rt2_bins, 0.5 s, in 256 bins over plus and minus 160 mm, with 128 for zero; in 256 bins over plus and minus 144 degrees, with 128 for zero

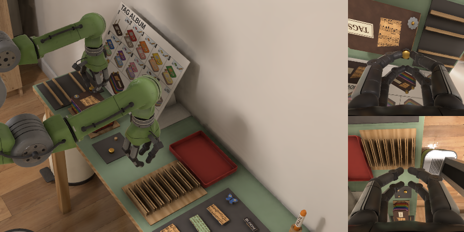R 476 -204 161, 0 0 -100, -100 -7 0, 7, tips 19 -12 146, 18 12 147, -18 12 147, -18 -12 147. L 536 230 77, 0 -1 -100, -25 97 -1, 12, tips 19 13 146, 18 -15 146, -18 -6 146, -18 4 146. Base. Camera -12 -1001 1239, 43 58 -70, 84 -53 8

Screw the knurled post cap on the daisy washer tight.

0 128 128 128 128 128 128 240 128 128 128 128 128 128 128 128 128 128 128 128 123 114 128 128 128 74 255 128 128 128 128 128 128 128 128 128 128 128 128 128 128 128
